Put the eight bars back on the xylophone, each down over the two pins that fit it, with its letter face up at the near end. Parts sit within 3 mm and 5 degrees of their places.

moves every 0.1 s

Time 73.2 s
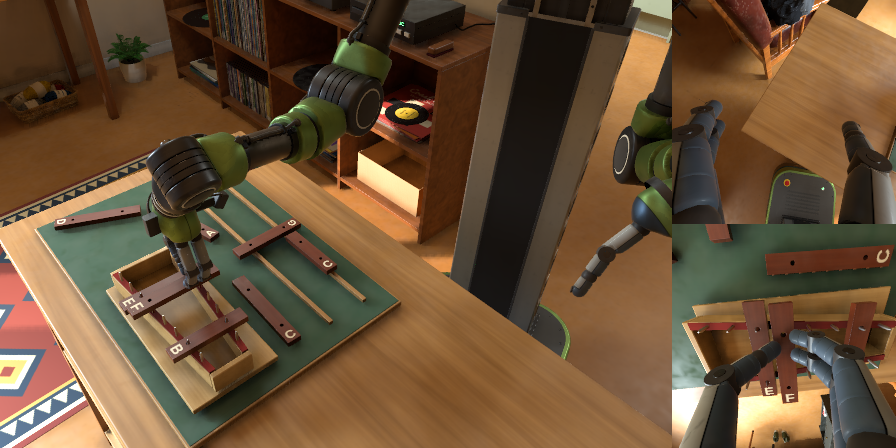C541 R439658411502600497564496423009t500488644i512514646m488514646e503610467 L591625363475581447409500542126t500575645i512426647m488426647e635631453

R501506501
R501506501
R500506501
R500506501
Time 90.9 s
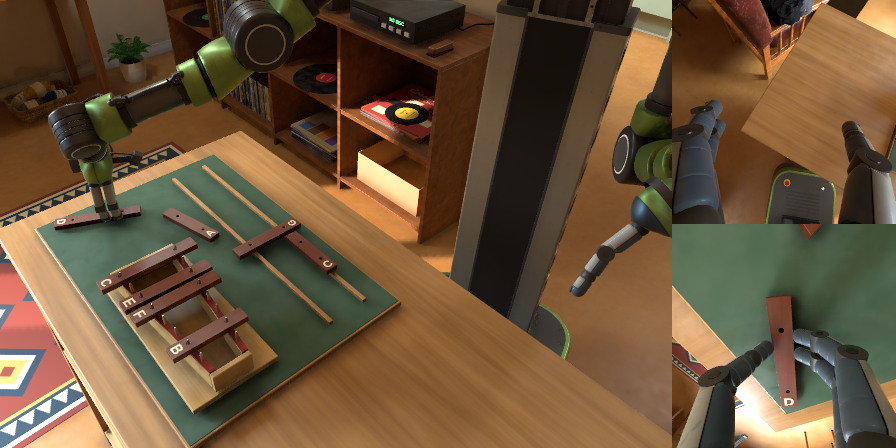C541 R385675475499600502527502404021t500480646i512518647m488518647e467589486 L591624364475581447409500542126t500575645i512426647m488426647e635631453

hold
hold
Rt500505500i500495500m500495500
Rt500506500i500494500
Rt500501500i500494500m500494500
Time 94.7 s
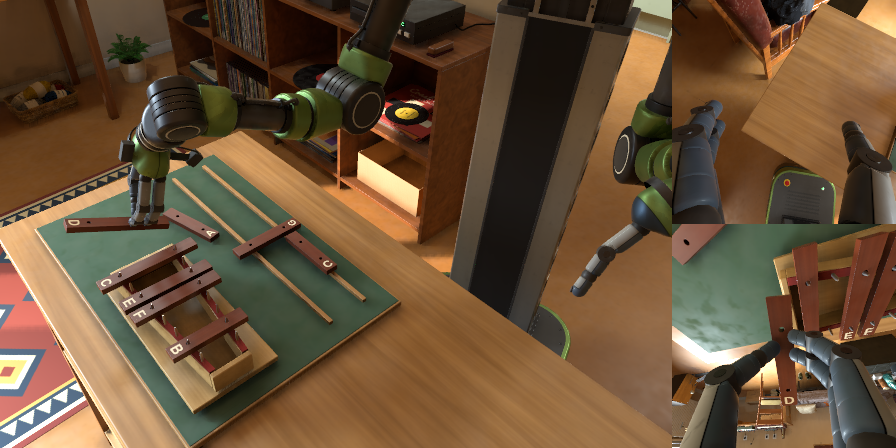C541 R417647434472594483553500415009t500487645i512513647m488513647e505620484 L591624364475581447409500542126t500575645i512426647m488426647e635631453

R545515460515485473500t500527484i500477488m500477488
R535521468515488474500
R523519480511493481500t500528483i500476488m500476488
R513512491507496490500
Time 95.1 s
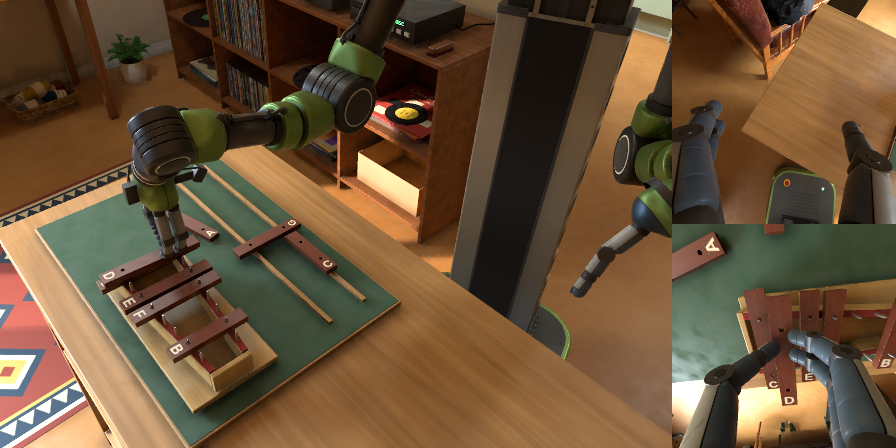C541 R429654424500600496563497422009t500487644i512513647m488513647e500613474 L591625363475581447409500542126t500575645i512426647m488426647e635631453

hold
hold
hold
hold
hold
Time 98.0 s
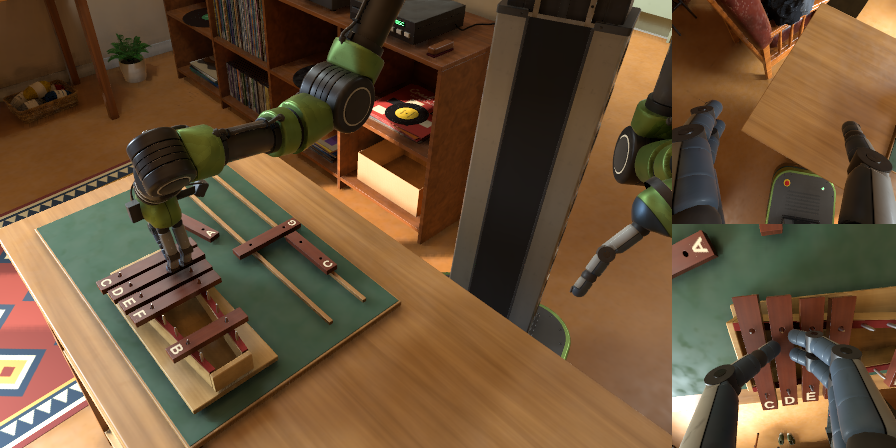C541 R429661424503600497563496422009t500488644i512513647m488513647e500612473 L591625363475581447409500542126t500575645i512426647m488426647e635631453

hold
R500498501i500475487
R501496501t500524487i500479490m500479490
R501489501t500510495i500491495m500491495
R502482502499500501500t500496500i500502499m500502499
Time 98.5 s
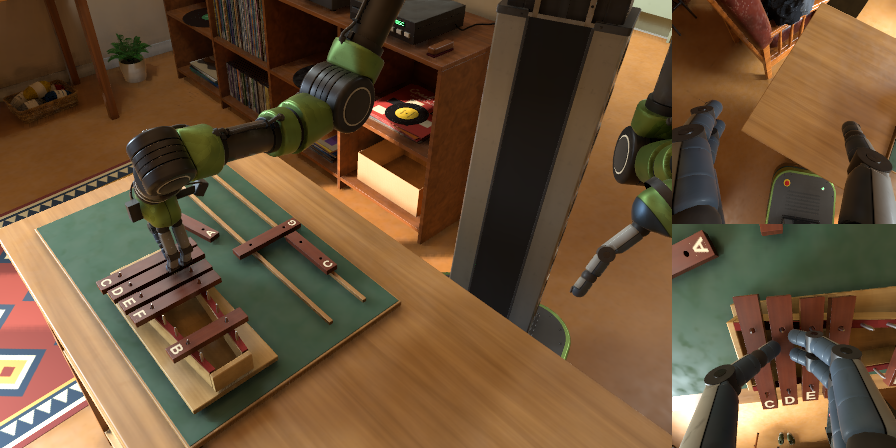C541 R429660424503600497563496422009t500488644i512513647m488513647e500612473 L591625363475581447409500542126t500575645i512426647m488426647e635631453

R510478508495502507500t500493501i500505500m500505500
R521479516491503514500t500492501i500506500m500506500
R535489527488504519500i500505501
R545499536488503519500t500498501i500502500m500502500
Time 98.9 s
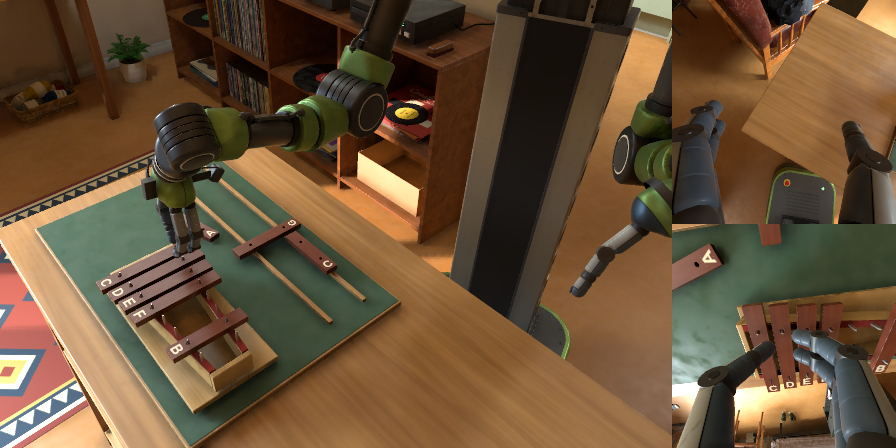C541 R434654428490599490561498421021t500480645i512518646m488518646e509620480 L591625363475581447409500542126t500575645i512426647m488426647e635631454

R549509541492500513500
R548516541497498505500
R544521539505497495500
R541524536512496488500
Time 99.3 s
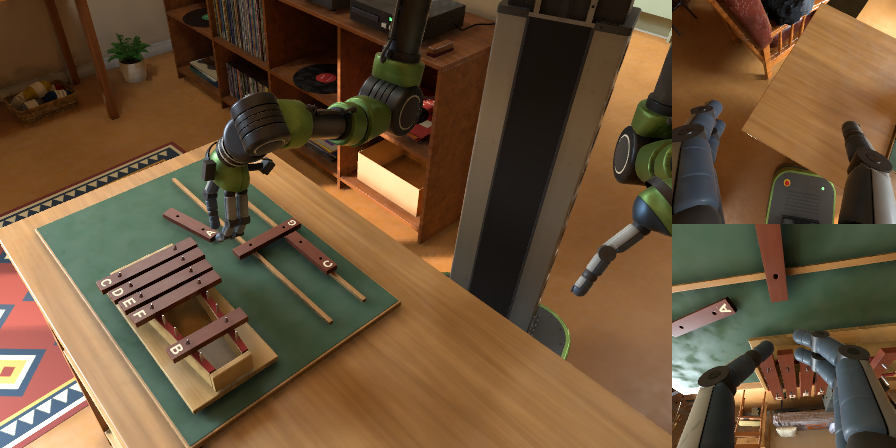C541 R450658441481597484562500422022t500480646i512518646m488519646e526629497 L591624364475581447409500542126t500575645i512426647m488426647e635631453

R533525529515497485500
R525523522515498485500
R515517513510499489500
R508510507
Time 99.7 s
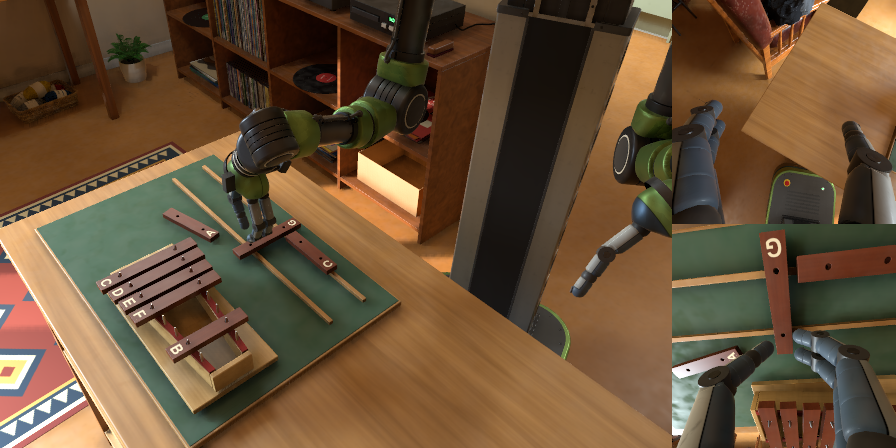C541 R460666449497600499564501424021t500480646i512518646m488519646e528630499 L591625363475581447409500542126t500575645i512426647m488426647e635631453

hold
R501501502501500499500
hold
hold
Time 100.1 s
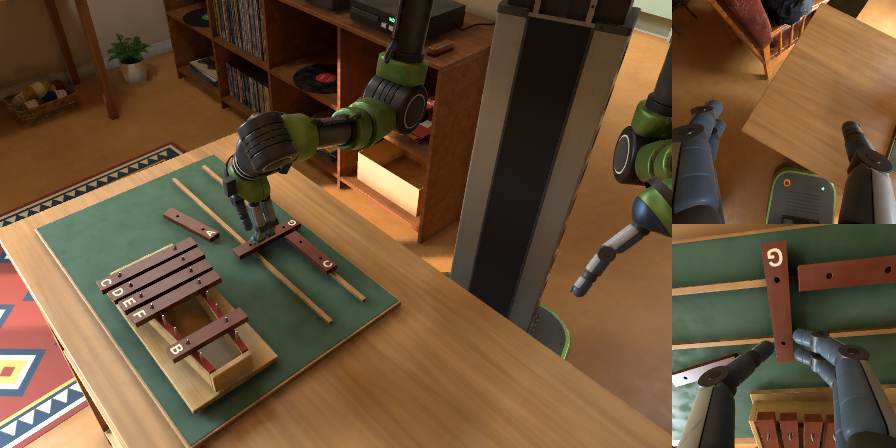C541 R461667449499600501565501424021t500480646i512518646m488519646e528630499 L591624364475581447409500542126t500575645i512426647m488426647e635631453

hold
R500504500
R501508500
R501512500
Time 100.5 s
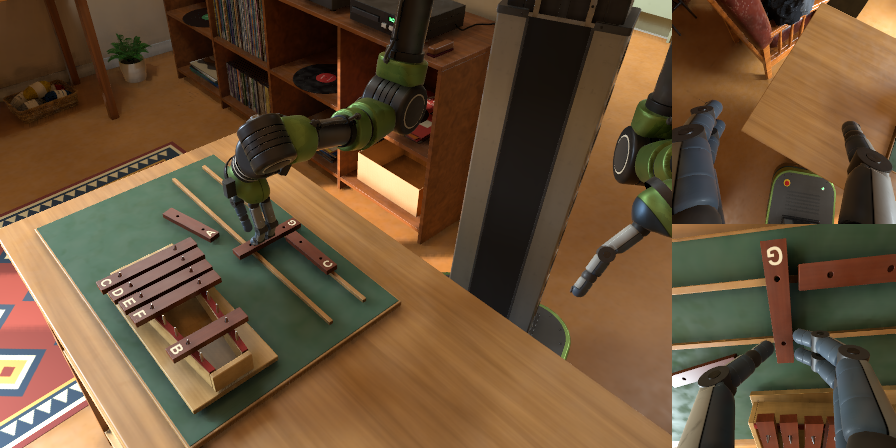C541 R460668449499600501565501424021t500480646i512518646m488519646e528630499 L591625363475581447409500542126t500575645i512426647m488426647e635631453

R501513501
R500511501
R500507501
R500504501
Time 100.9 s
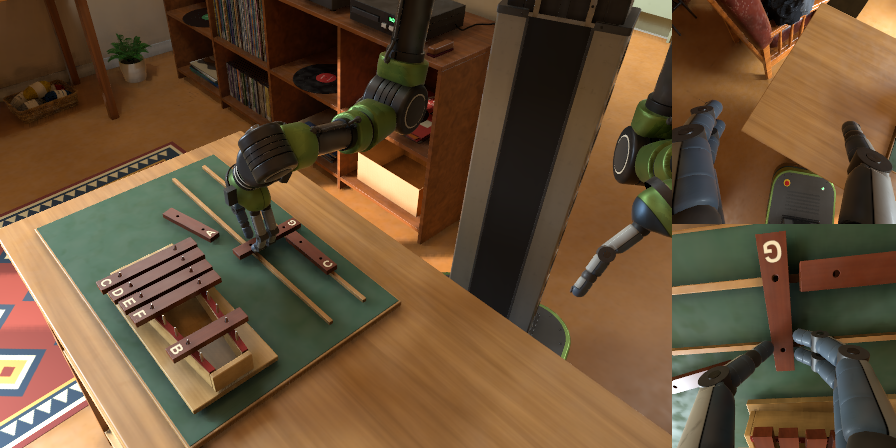C541 R460672449499600501565501424021t500480646i512518646m488519646e528630499 L591625363475581447409500542126t500575645i512426647m488426647e635631453

hold
hold
hold
Rt500505499i500496500m500497500
Rt500506500m500496500
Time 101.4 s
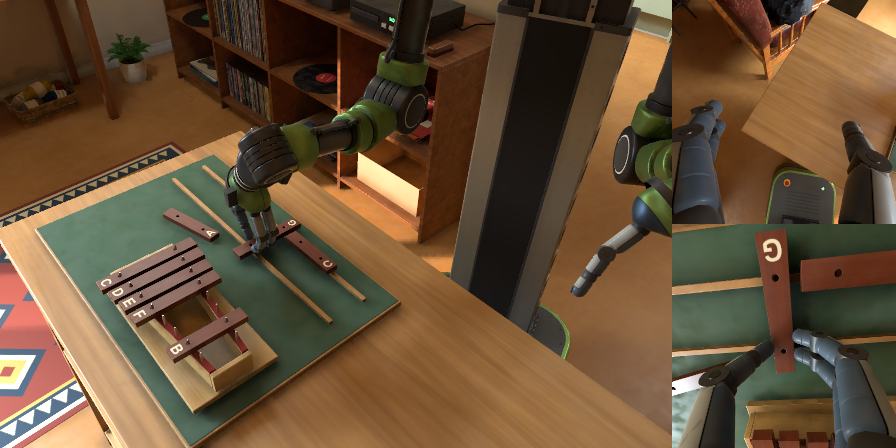C541 R460673449499600501565501424018t500482645i512517646m488518646e528630499 L591625363475581447409500542126t500575645i512426647m488426647e635631453

Rt500501500i500496500m500496500
Ri500501500m500496500
Rt500506498i500496499m500497499
hold
R501499501m500497499
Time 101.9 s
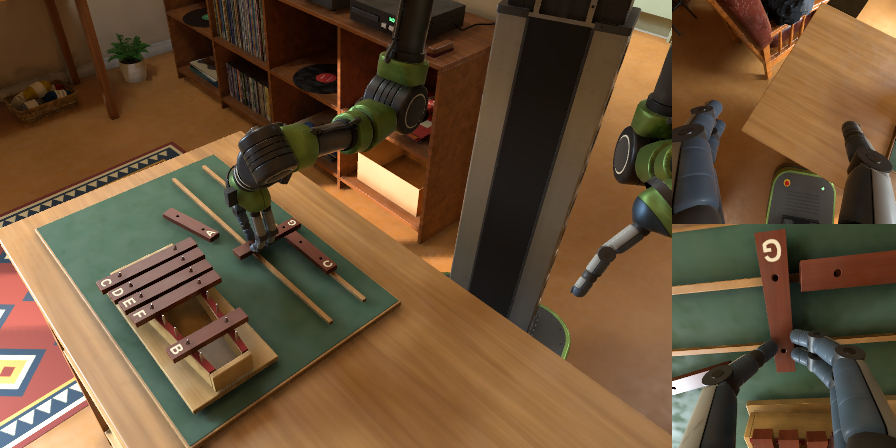C541 R460673449499600501565501424012t500486645i512515646m488515646e528630499 L591625363475581447409500542126t500575645i512426647m488426647e635631453

Rt500504499i500496499m500497499
R501499501t500504499i500496499m500497499
Rt500505498i500496499m500497499
R500499501t500506498i500496499m500496499
Rt500507497i500495498
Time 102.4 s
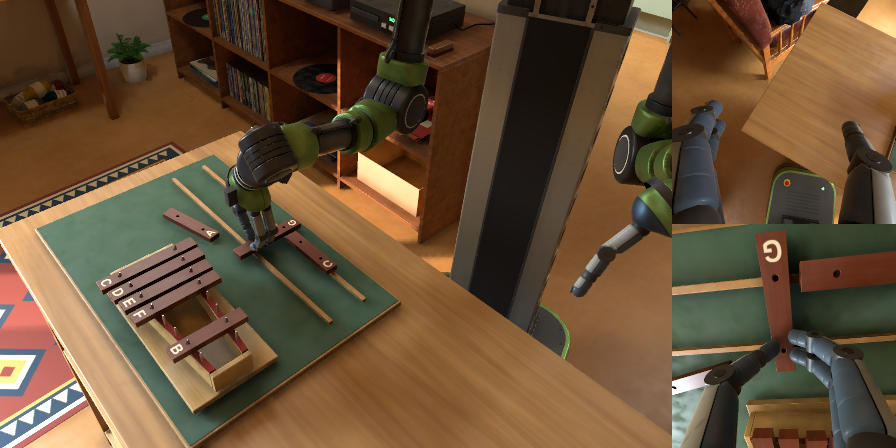C541 R461672449499600501565501424009t500487645i512513646m488513646e528630499 L591625363475581447409500542126t500575645i512426647m488426647e635631453

Ri500494498m500495498
Rt500508497m500494498
Rt500509496i500493497
Ri500492497m500493497
Rt500510496i500491497m500492497
R501498501t500511495i500491496
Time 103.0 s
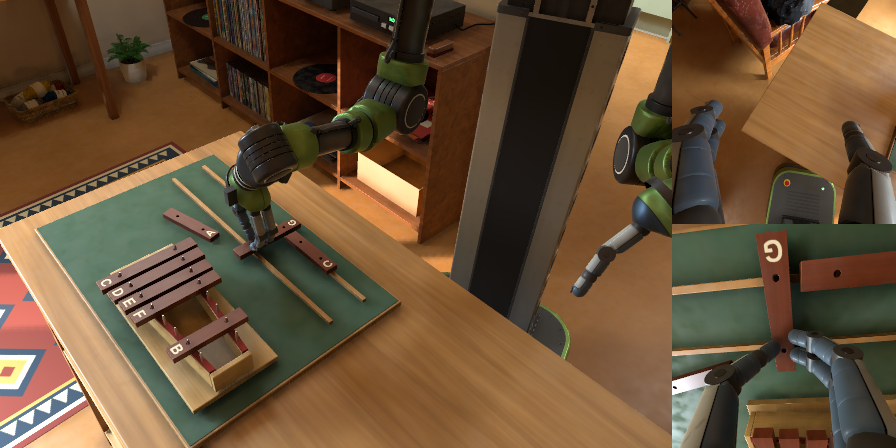C541 R460672449499600501565501424009t500488644i512513646m488514646e528630499 L591625363475581447409500542126t500575645i512426647m488426647e635631453

R501497501t500512494i500490496m500491496
R501495501
R500493500t500513494i500489496m500489496
R500490500t500514493i500488495m500489495
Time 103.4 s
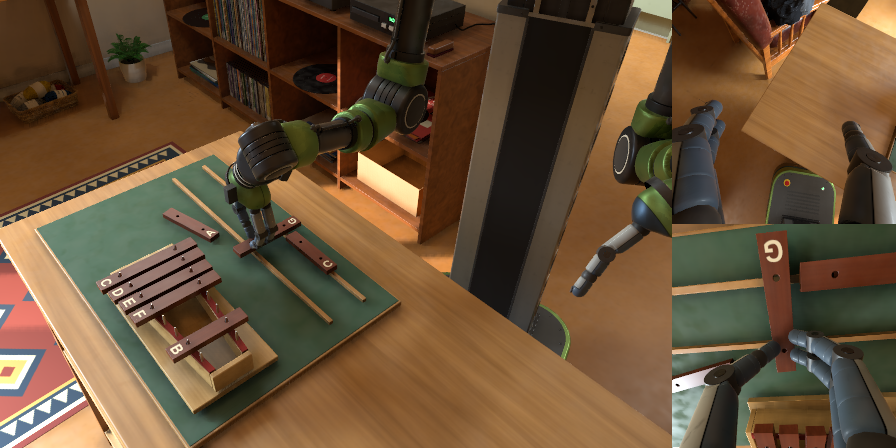C541 R460671449499600501565501424009t500488644i512514646m488514646e528630499 L591625363475581447409500542126t500575645i512426647m488426647e635631453

R500487501
R499480499496503503500t500516492i500487494m500487494
R497472494488509508500
R495468489479517512500t500517492i500485494m500486494
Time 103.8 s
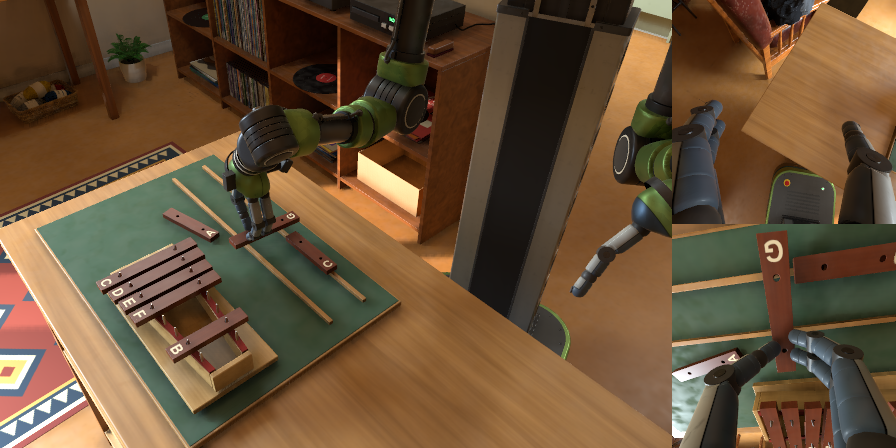C541 R460664448494600494560499420009t500488644i512514646m488514646e528630500 L591625363475581447409500542126t500575645i512426647m488426647e635631453

R494468485472525515500
R492471481468531515500t500519491i500484493m500485494
R491475478465534512500t500519490m500484493
R491478477464536507500t500520489i500483492
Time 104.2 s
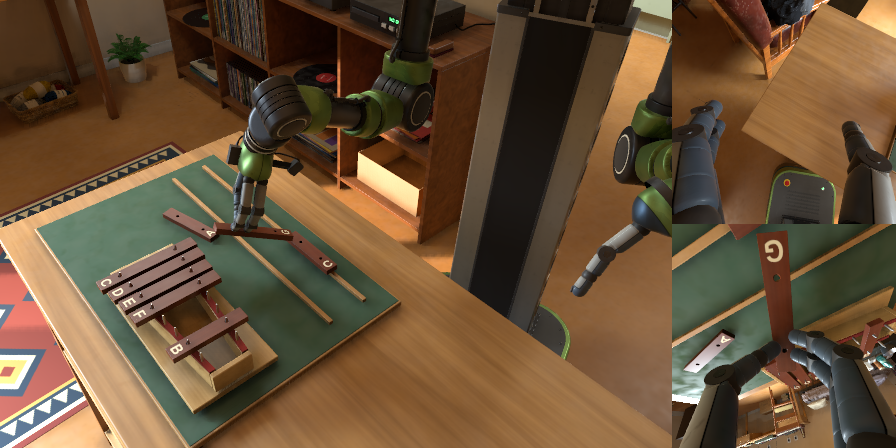C541 R456654440470589465531475408009t500488644i512514646m488514646e532631504 L591624364475581447409500542126t500575645i512426647m488426647e635631453

R491481476464537502500t500521489i500482492m500483492
R491483476464537496500
R491485476465537492500t500522488i500481491m500481492
R491487476466538487500
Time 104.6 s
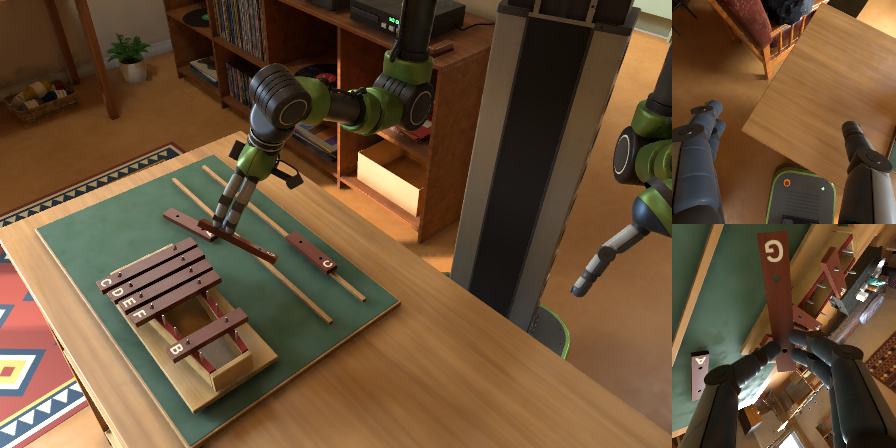C541 R452649431453572449492439421009t500488644i512514646m488514646e532631504 L591625363475581447409500542126t500575645i512426647m488426647e635631453

R492489475468537483500t500523487i500480490m500480491
R493491475470537478500
R493492476473536475500t500525486i500478490m500479490
R493494477476537472500
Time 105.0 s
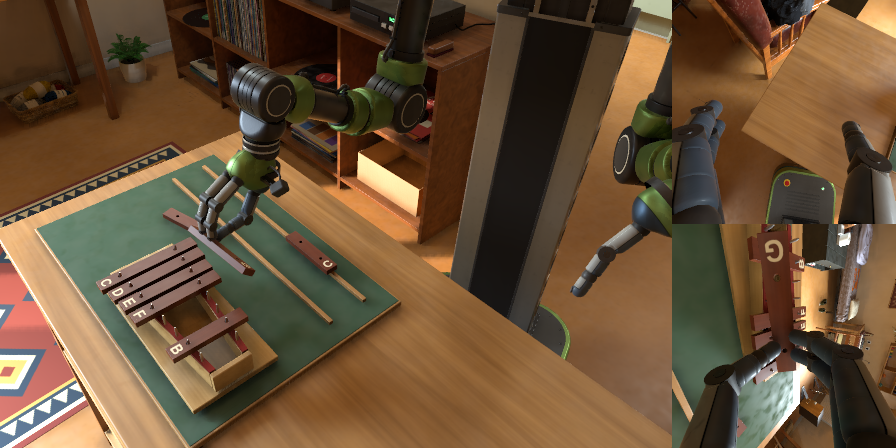C541 R449646423447566447448425459009t500488644i512514647m488514646e528630501 L591625363475581447409500542126t500575645i512426647m488426647e635631453

R494496477479537470500t500526485i500477489m500478489
R494498478482537468500
R495499479486537467500t500527484i500476488m500477489
R495501480490538466500
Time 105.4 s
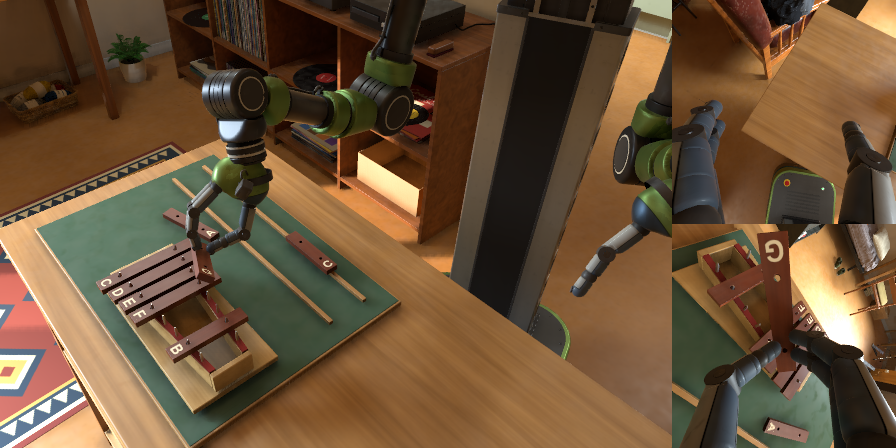C541 R447646415450574455416446503009t500488644i512514647m488514646e520628495 L591625363475581447409500542126t500575645i512426647m488426647e635631453

R496502481494539466500
R496504482499539466500
R496506483504539467500
R496508484508539468500
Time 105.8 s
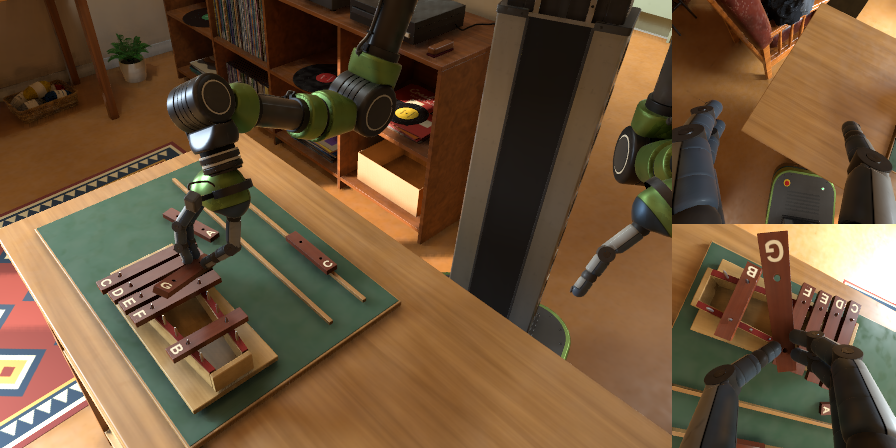C541 R446648409466591474413480544009t500488644i512514647m488514646e511623487 L591625363475581447409500542126t500575645i512426647m488426647e635631453

R497510485512538469500
R498513487515534471500
R498515490516528476500
R499514494513520483500
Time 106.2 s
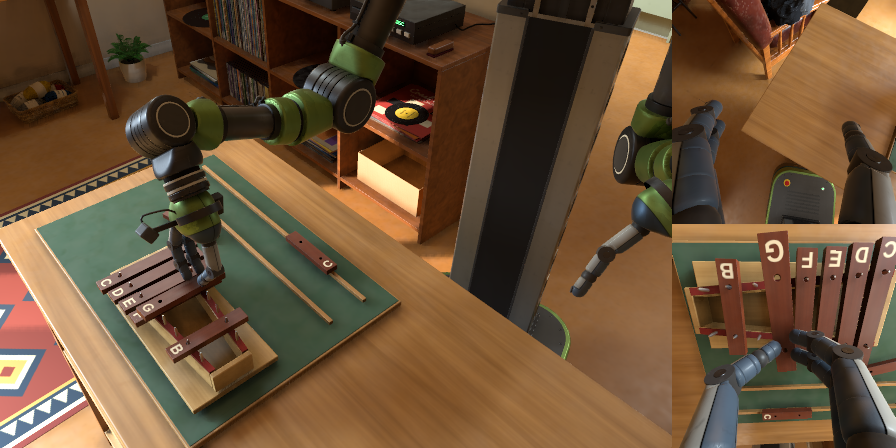C541 R445653405492600498431496573009t500488644i512514647m488514646e501615477 L591625363475581447409500542126t500575645i512426647m488426647e635631453

R500509498507512491500
R501505500
hold
R501499501500500500500
